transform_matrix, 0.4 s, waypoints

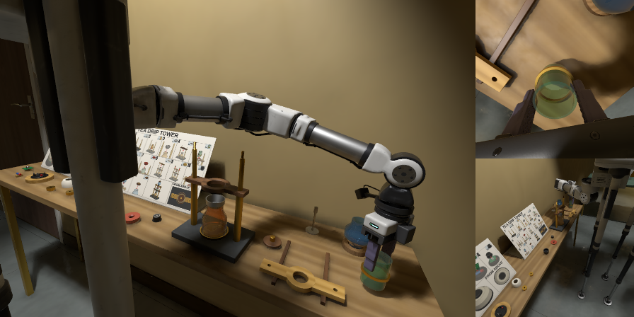R 443 -577 81, 0 0 -100, 71 -71 0, 51. Base. Camera -72 -369 432, 92 26 -28, 29 -96 6
matrix: 0.705 0.709 0.001 0.443 0.709 -0.705 0.000 -0.577 0.001 0.001 -1.000 0.081; gripper: 0.051
base: 0.000 0.000 0.000

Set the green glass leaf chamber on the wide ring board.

matrix: 0.702 0.712 0.001 0.447 0.712 -0.702 -0.001 -0.554 0.000 0.001 -1.000 0.190; gripper: 0.038
